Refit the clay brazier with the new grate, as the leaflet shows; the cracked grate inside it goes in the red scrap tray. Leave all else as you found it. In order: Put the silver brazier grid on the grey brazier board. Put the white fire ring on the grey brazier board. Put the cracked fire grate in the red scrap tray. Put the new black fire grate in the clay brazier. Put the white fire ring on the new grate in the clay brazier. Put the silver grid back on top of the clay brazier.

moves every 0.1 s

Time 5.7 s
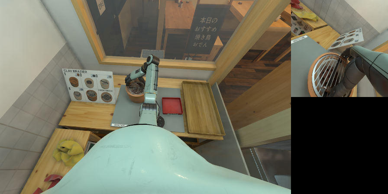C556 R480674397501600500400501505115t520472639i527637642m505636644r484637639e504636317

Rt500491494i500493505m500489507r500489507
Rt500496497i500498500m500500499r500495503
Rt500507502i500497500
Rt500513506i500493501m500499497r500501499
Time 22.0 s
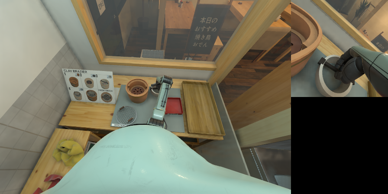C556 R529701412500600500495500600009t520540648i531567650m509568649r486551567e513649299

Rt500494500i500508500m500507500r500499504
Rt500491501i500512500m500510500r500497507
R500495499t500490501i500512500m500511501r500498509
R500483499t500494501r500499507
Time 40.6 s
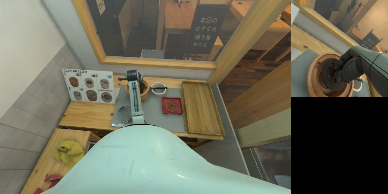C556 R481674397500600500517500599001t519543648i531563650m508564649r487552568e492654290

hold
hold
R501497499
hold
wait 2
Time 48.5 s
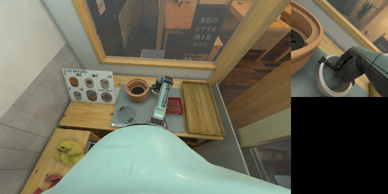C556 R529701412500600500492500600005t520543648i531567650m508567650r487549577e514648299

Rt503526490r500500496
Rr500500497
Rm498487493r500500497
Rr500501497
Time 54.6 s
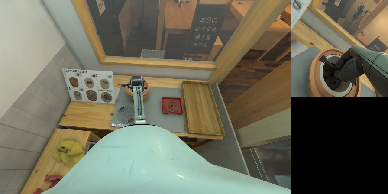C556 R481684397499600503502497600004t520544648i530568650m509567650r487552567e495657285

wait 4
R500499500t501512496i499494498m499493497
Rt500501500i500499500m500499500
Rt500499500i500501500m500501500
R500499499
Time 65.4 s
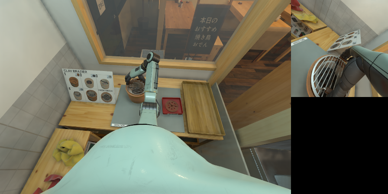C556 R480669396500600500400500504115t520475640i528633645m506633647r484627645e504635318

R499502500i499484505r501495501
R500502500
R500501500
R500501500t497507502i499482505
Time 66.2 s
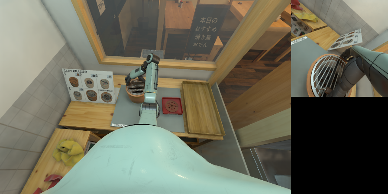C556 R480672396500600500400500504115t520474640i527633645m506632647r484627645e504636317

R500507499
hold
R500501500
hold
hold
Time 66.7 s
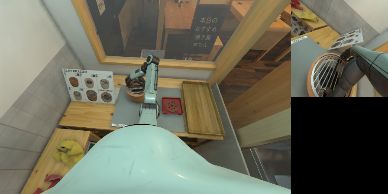C556 R480674396500600500400500504115t520474640i527633645m506632647r484627645e504636317

Rt497507503i499488504m500494501r501497501
R500499500t498502501i500496501m500498500r500499500
Rt500501500i500501500m500501500r500501500
Rt500500499i500501499r500501499
Ri500500499m500501499r500501499
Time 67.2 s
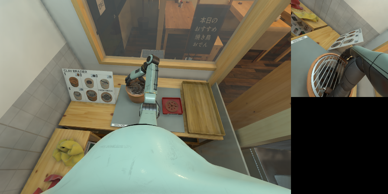C556 R480674396500600500400500504115t520472640i528635644m506634646r484628644e504636317

Rt500499499i500500499r500501499
Rt499497498i500503498m500503497r500503498
Rt499494496i500508495m500508494r500508495
Rt500493496i500510493m500510492r500510493
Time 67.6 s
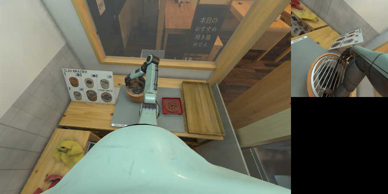C556 R480673397500600500400500504115t519467636i528640640m506639641r484634640e504636317

Rt500492492i500511491m500510492r500513491
R500495499i500508492m500509492r500515489
R501484499t500499496
R503475500500503500500r500506495
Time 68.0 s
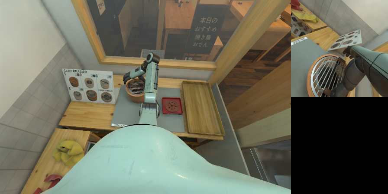C556 R480669396500600500400500505115t519461629i528649631m506650632r484650629e504636317

R508474500500510500500t500501501
R514476499500515500500
R518479498500516500500
R520481498500516501500
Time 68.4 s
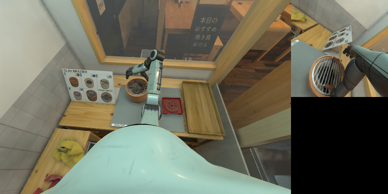C556 R487658396500600501404500526115t519462630i528650631m506650632r484651628e507637316

R520483499499517501500
R520484500499516500500
R520485499500514499500
R517488499500511499500
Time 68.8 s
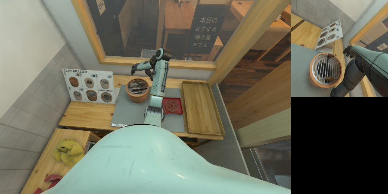C556 R495651396500600501412500548115t519462630i528650631m506650632r484651628e511639313

R510493499500506500500
R505497500
hold
hold
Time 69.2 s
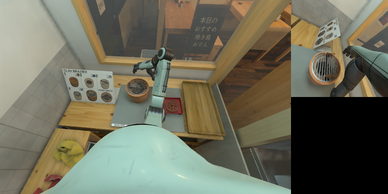C556 R497650396500600500414500551115t519462630i528650631m506650632r484651628e512639313

hold
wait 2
R500499500
hold
hold
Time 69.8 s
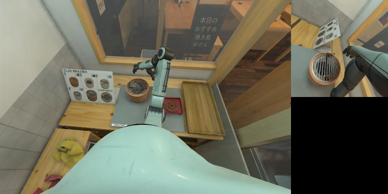C556 R497650396500600500414500551115t519462630i528650631m506650632r484651628e512638313

hold
hold
hold
hold
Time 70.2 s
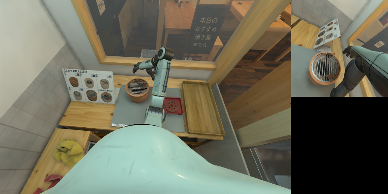C556 R497650396500600500414500551115t519462630i528650631m506650632r484651628e512638313

hold
hold
hold
hold
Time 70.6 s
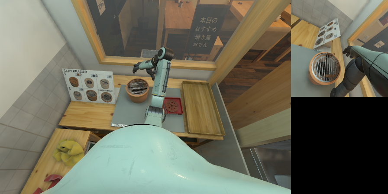C556 R497650396500600500414500551115t519462630i528650631m506650632r484651628e512638313

done
